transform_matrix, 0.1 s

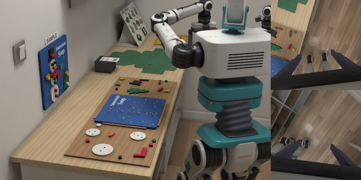R 358 -362 1003, 0 0 -100, 0 -100 0, 128. L 441 -26 1031, 0 0 -100, 0 -100 0, 128. Base. Camera -1470 857 1701, 89 -23 -40, -25 -97 1
right matrix: 1.000 -0.001 -0.004 0.358 -0.001 -1.000 -0.002 -0.362 -0.004 0.002 -1.000 1.003; gripper: 0.128
left matrix: 1.000 0.002 -0.003 0.441 0.002 -1.000 -0.002 -0.026 -0.003 0.002 -1.000 1.031; gripper: 0.128
base: 0.000 0.000 0.000

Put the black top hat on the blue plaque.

right matrix: 1.000 -0.001 0.001 0.356 -0.001 -1.000 0.000 -0.363 0.001 0.000 -1.000 1.004
left matrix: 1.000 0.002 0.000 0.440 0.002 -1.000 0.000 -0.026 0.000 0.000 -1.000 1.032
base: 0.021 0.000 0.034
